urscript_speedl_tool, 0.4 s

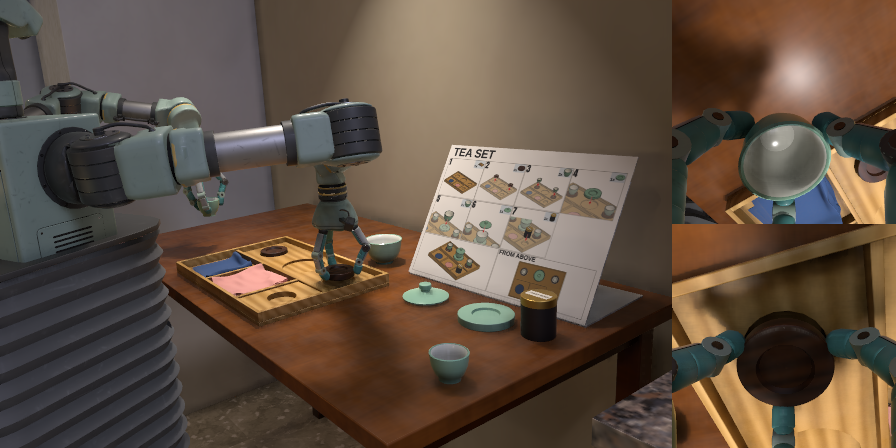R -24 401 1220, 0 100 0, -98 0 19, 63, tips 0 -38 147, 35 20 146, -34 19 146. L -357 313 1556, 14 99 10, 81 -17 56, 47, tips 0 30 146, 27 -16 146, -29 -17 146. Base. Camera 442, -2 24 97, 100 7 0

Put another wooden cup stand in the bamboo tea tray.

speedl(in_tool([0.000, -0.002, 0.011, 0.00, 0.00, 0.00]), a=5) # right
rq_move(169) # right
set_thumb([0.000, 0.000, 0.000]) # right
set_index([0.000, 0.000, 0.000]) # right
set_middle([0.000, 0.000, 0.000]) # right
speedl(in_tool([0.000, 0.000, 0.000, 0.00, 0.00, 0.00]), a=5) # left
rq_move(197) # left
set_thumb([0.000, 0.000, 0.000]) # left
set_index([0.000, 0.000, 0.000]) # left
set_middle([0.000, 0.000, 0.000]) # left
set_base([0.000, 0.000, 0.000])
